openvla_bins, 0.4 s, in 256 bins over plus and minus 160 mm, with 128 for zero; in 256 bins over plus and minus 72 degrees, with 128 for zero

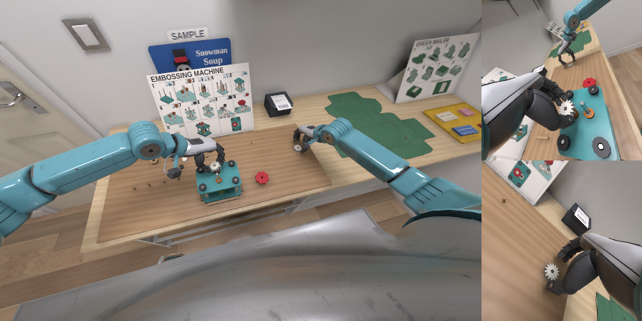R 267 -73 726, 0 53 85, -18 -84 52, 54, tips 15 12 124, 24 81 125, 7 81 125. L -89 14 537, 19 60 78, -73 62 -30, 30, tips 15 -23 124, 24 -68 125, 6 -68 125. Base. Camera 622, 0 -53 -85

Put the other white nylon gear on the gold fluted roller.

129 131 133 127 97 77 111 128 131 128 128 125 128 128 126 128 127 131 133 128 128 127 41 128 128 128 128 128 128 128 128 128 128 128 128
